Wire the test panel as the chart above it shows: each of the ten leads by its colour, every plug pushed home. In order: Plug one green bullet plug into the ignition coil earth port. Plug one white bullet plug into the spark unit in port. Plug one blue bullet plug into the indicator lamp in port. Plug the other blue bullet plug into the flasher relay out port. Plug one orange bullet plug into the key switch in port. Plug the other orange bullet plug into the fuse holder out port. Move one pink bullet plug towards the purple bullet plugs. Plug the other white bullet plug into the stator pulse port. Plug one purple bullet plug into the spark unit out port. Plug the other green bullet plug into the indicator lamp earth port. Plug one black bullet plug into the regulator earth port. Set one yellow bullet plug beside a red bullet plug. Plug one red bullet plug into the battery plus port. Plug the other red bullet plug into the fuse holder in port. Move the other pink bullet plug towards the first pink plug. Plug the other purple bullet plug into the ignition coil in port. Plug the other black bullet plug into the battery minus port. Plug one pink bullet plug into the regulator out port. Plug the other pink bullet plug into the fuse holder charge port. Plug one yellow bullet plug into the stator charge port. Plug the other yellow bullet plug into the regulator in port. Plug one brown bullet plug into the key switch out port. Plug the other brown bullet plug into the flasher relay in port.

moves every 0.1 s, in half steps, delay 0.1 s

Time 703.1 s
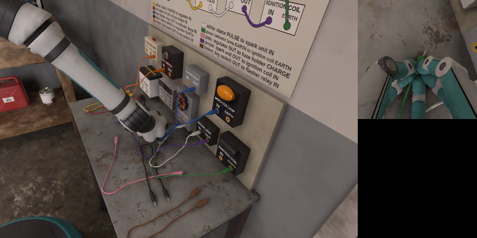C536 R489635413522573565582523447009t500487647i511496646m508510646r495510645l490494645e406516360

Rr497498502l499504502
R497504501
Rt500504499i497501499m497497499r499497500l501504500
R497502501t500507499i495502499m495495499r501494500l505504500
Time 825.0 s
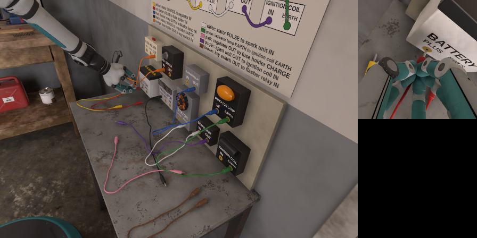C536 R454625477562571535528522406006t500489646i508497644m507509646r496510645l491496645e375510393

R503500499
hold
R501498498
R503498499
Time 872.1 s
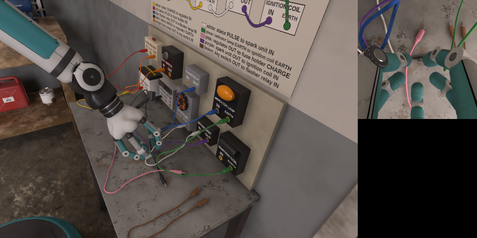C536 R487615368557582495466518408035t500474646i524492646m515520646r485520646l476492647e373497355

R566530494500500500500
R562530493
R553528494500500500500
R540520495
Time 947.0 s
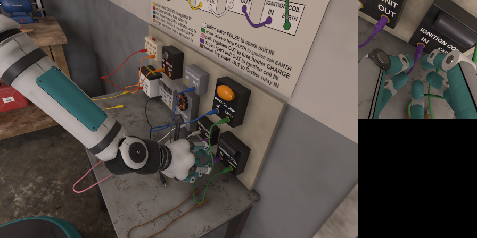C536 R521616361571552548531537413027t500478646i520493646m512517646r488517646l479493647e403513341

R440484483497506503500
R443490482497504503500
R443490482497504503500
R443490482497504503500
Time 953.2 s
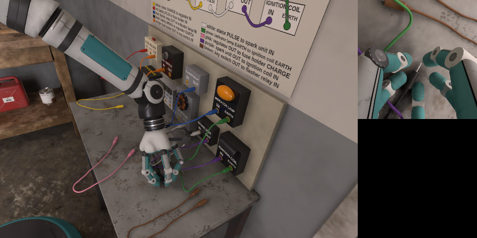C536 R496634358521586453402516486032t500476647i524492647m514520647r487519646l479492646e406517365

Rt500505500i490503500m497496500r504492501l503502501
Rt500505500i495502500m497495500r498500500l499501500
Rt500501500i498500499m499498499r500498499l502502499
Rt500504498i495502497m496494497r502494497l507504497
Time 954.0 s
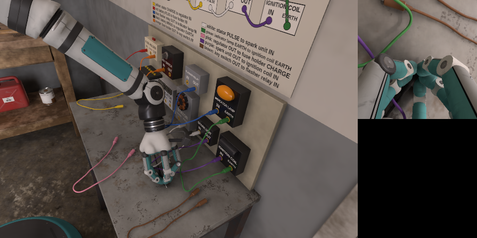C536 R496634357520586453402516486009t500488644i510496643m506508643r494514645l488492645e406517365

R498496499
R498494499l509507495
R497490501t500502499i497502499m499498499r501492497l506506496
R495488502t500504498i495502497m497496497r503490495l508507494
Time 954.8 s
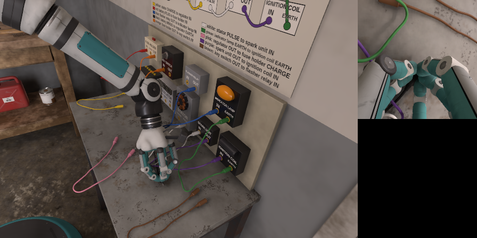C536 R493632358520585452402517489008t500488644i509496643m505508643r495514645l489493645e404516365

R470496489498510499500i494503497
R470496489498512499500
R469496491497512501500
R470500494497512501500
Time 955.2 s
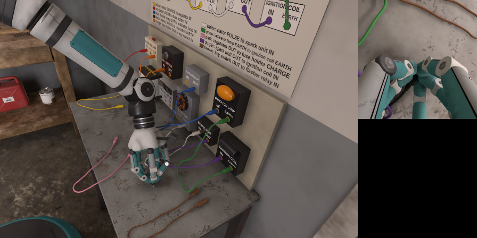C536 R487632355516585449402517496008t500488644i509496644m505508643r495514645l489493645e401513365

R470500494498512499500
R470500494498512499500
R472502494500510500500
R477508494500508500500
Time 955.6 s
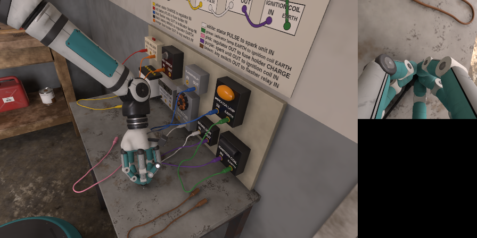C536 R480632354512584447402517505008t500488644i509496644m505508643r495514645l489493645e400512365

R482510496
R490512498500502500500
R494508498
R496504499
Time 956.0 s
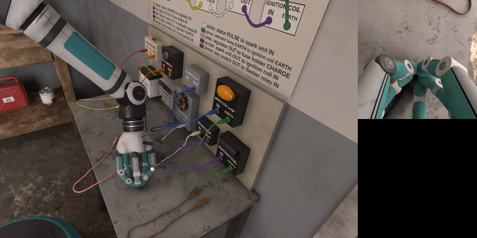C536 R477635354510584446402517508008t500488644i509496644m505508643r495514645l489493645e400512365

hold
hold
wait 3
R499500497
hold
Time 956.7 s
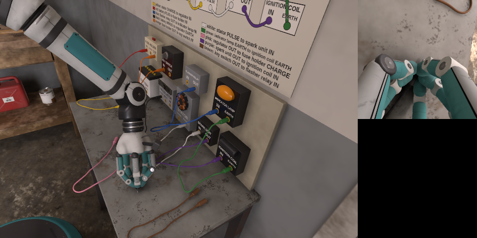C536 R477635354510584446402517508008t500488644i509496644m505508643r495514645l489493645e400512365

hold
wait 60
R498498499i495502497r503490495l508506495
R498496499t500501499i499501499m500499499r501494497l504505497
R498494499t500494501i508498502m505506502r495501500l495502500
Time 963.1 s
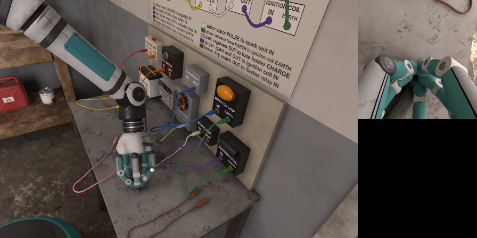C536 R477635354510584446402517508008t500488644i509496644m505508643r495514645l489492645e400512365

R498492499t500494502i508498503m505506503r495501501l495502501
R498486499t500492502i509498502m506508503r493503501l492501501
R497482501t500493501i508498501m505507502r493504501l491501501
R497486503496502499500r494504500l492501501
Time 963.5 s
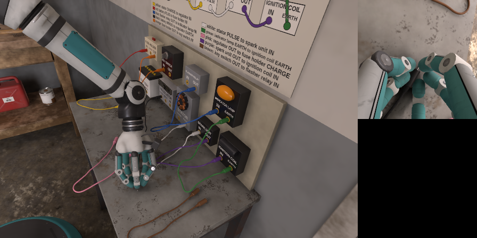C536 R477633354510584446402517508021t500482646i517495646m510514646r490516647l483493646e399511365

R498492506492504499500r497502500l496500500
R498492510487504500500r501500500l500499500
R495490513484506498500l502499500
R493488514484506496500
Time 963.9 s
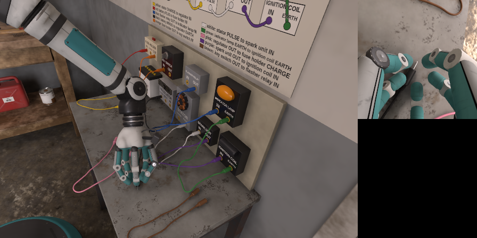C536 R477631355510581442402518509031t500477646i522493646m514519647r485519647l476493647e399512367

R495490513486506497500
R497492508490504498500
R498494506494502500500
hold
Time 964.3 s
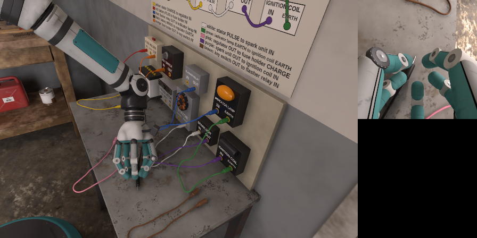C536 R476629358508574433403521511031t500477646i522493646m514519647r487519647l478493647e400514371

hold
hold
R498502499t500502500i498500500m499498500r501498500l502501500
R500506500500498500500t500503499i496501499m497496498r503496498l505502498
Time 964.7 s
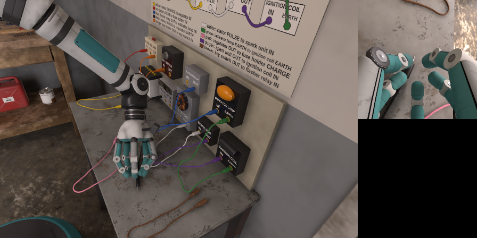C536 R476628358508573432403521511030t500477646i522493646m514519647r487519647l478493647e401514371

R499508502t500500501i500500501m499499500r501499500l502501500
R499508502500496500500t500501500i499500500m499498499r501498499l502501499
R501508503t500504499i495502498m496495498r503495498l506502498
R501510503501496498500t500501500i499500500m500501500r499501500l499500500
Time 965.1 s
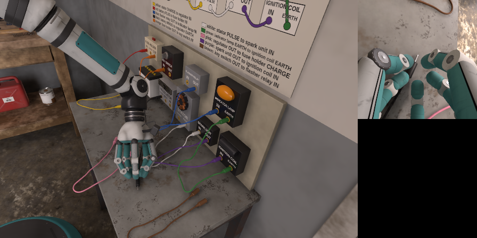C536 R476630359509573432403521509025t500478646i520493646m512516646r488516646l481494646e401515372

R499510502m501502501r499502501l498499501
R498508499500498500500
R500506500
R500506500
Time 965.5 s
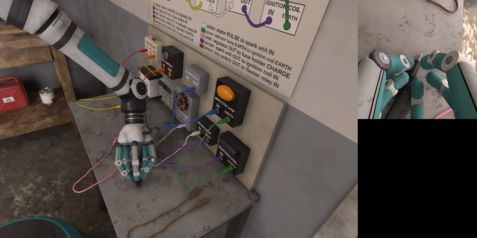C536 R476633359511573432402521507025t500479646i519494646m512517646r488517646l481494646e402516372

R498506499i501500500
R497506497
R497506497r498501501l498500501
R499508496l497501501
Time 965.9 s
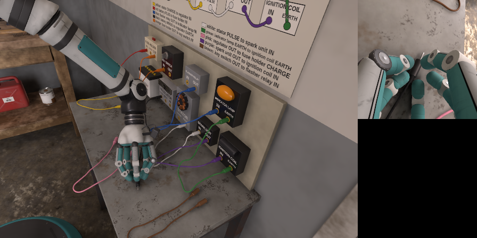C536 R476634359511573433403521507024t500479646i520493646m512517646r490516645l483493646e402516373

R499508496r496502502l496501502
R499508496l494501502
R499510496r494503503l493501503
Rr493503503l492501503
Rr492503503
Rr490503504l490501504
Rr489504504l489501504
Rt500503500i497501500m498498500r496499503l497502503
R498512495t500505500i494502500m496495500r498498502l500502502
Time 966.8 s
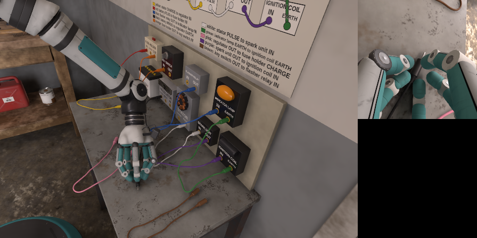C536 R476634360511573433403521507024t500479646i520493646m512517646r492516645l484493645e403517373

Rt500505500i496501500m497496500r499497502l501502502
Rt500505500i495502500m497496500r499497502l501502502
Rt500505500i495502500m497496500r498497502l500503502
Rt500503500i497501500m498497500r497499502l498502502
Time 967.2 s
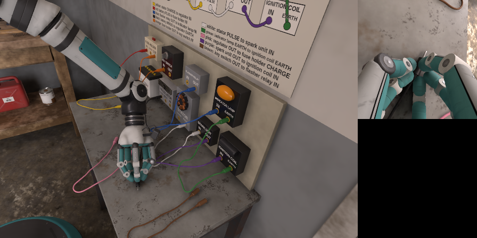C536 R476635360511573433403521507014t500484647i515495647m510513647r495512645l489494645e403517373

Rt500505498i495502497m495494497r499496499l502504499
Rt500509496i491503495m492490494r503491496l507505496
Rt500510494i489504493m491489492r504489494l510506494
Rm491490492
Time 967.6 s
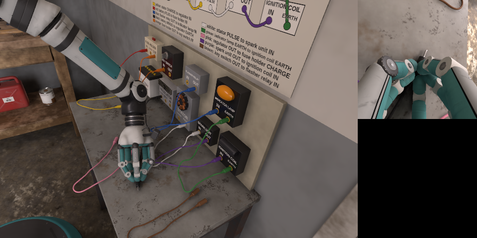C536 R476635360511573433403521507009t500487647i510497645m508510647r496510645l491494645e403517373

Rt500509495m491490492r504490494
hold
R498502495
R498500495
R498498495
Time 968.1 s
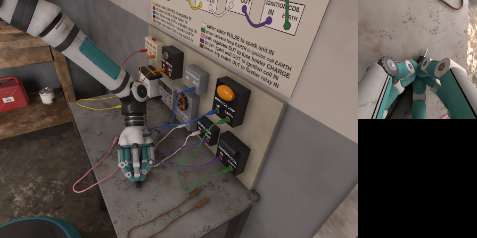C536 R476635360511573433403521507007t500488646i508497644m508509646r497509645l491495645e403517373

R497496497
R499494497
R499492497t500506497i496502498m494494495r502493497l506504497
R498490499t500508496i493502497m492491494r503491495l509505495
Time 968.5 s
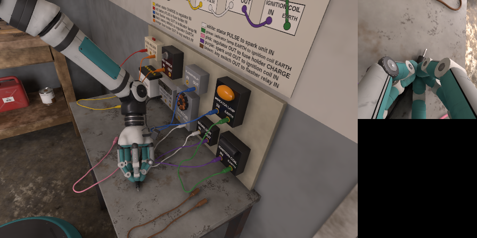C536 R476635359511573433402521507007t500488646i508497644m508509646r496509645l491495645e403517373

R496490501i492503496m492491493r504490494l510505494
R494488500t500509495i492503495
R494488500m492490493
R494490500
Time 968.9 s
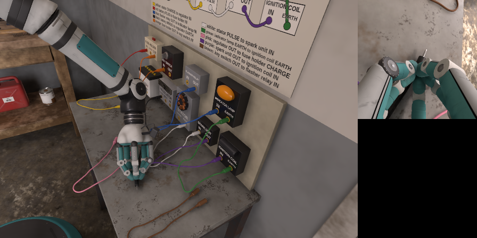C536 R475633359511573433402521507007t500488647i507497644m508509646r496510646l491495646e402516372

R496492501t500501500i503499502m499500500r497500501l498501501
Rt500505500i500500502m497497500
Ri499501502m496496500
Rt500508499i497501501m495494500
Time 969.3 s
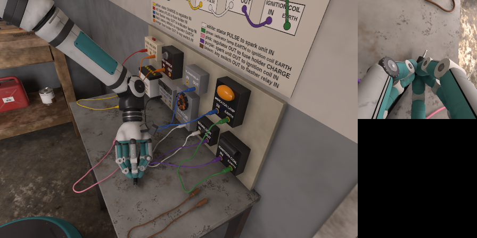C536 R475631360511573433402521507009t500488648i509497646m508510648r494511647l489496647e400515372

Rt500509498i494502502m494492500
Rt500510498i493502501m494490498
Rt500507496i493501498m495491495r503495498l504501498
R499500497t500510493i490502491m492487490r506491495l509503495
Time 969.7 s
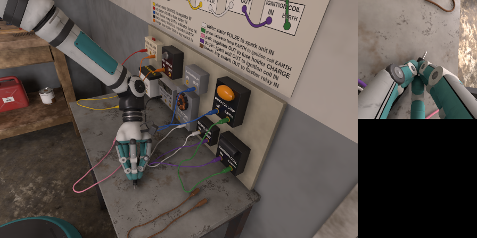C536 R475631360511573433402521507008t500490650i508498650m506510652r492511648l488496647e400515372

R499504497t500513491i486503488m490483487r508488492l514504492
R499506497t500514492r508488492l513505492
R498508499
R498508499i487503491
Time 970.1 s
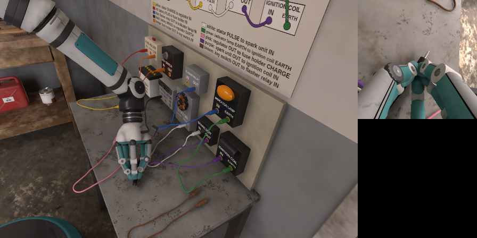C536 R475632359511573433402521507005t500491648i507499647m505509650r494510647l490495646e401515372

R498506499
Rt500512493i487503492m491485490r507489493l511505493
R498498499t500506495i494501495m495491493r503494495l506503496
R498494499t500503497i498500498m498495495r502495498l504503498
